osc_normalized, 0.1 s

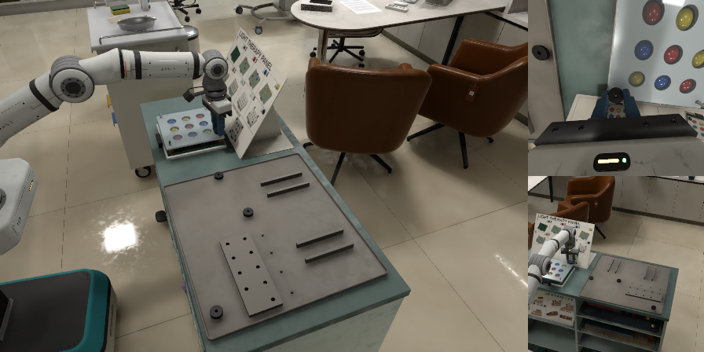R 785 113 71, -1 0 -100, -36 93 0, 25. Base. Camera 691 -918 781, 18 73 -66, 97 -22 1

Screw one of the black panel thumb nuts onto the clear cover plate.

[0.000, 0.000, 0.000, 0.000, 0.000, 0.000, 1.00, 0.000, 0.000, 0.000]
